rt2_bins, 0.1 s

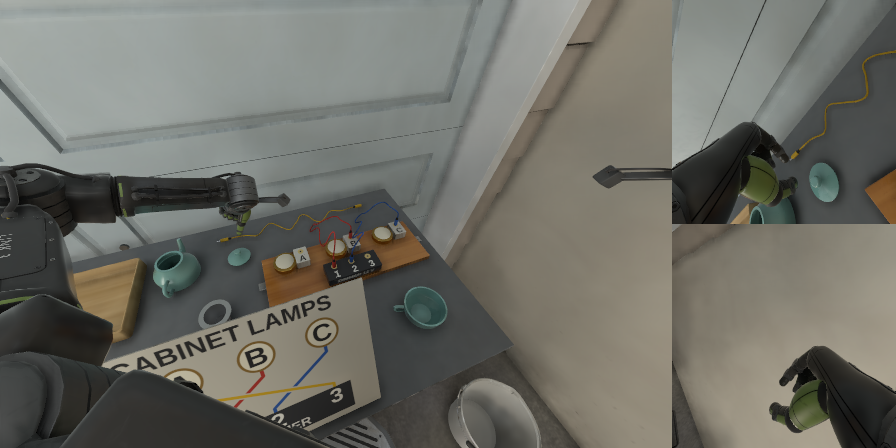R 520 -482 345, -24 -53 -81, 87 -48 5, 14, tips 15 26 124, 16 67 126, 6 43 74, -10 40 67, -21 39 60. L 475 440 134, -21 27 -94, -80 -60 1, 11, tips 15 -29 125, 16 -66 126, 6 -43 75, -10 -40 66, -21 -39 59. Base. Head 17 46. Camera 100 24 642, 67 21 -72, 29 -96 0

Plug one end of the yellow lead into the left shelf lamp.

0 128 128 128 128 128 128 218 128 128 128 128 128 128 128 128 128 128 128 128 128 128 128 132 141 122 141 135 129 225 128 128 128 128 128 128 128 128 128 128 128 128 128 128 128 128 128 128 128 128
